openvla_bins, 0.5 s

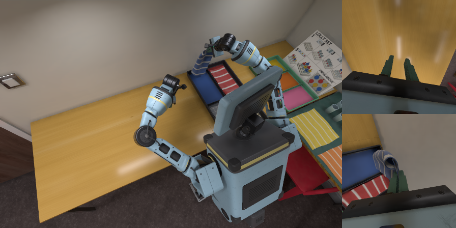R 249 -420 1160, -28 -14 95, -30 -93 -23, 3. L -9 -66 1099, -4 47 88, 16 88 -46, 30. Base. Camera 1943, 4 -46 -89

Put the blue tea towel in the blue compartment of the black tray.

121 128 154 128 128 128 2 128 128 128 128 128 128 69 128 128 128
